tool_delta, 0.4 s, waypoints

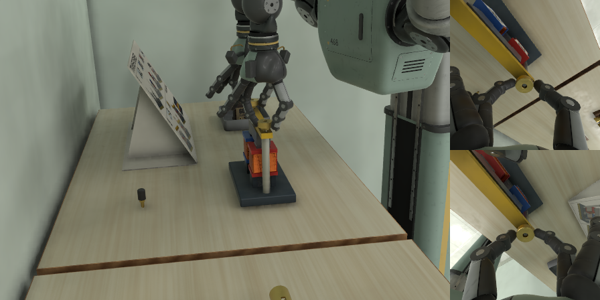R 50 335 1250, 1 100 1, -89 1 46, 29, tips 0 -24 145, 23 102 129, 0 23 146, -23 102 129. L 68 335 1078, 1 100 1, 78 0 -62, 30, tips 0 24 145, 23 -102 129, 0 -23 146, -23 -98 133. Base. Camera 517, -2 34 94, 100 5 0

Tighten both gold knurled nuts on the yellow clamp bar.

R500500500499500497481t500512496i500496504m500483494r500495504 L500500500500500496482t500493498i500502502m500509498r500497497 B500500500
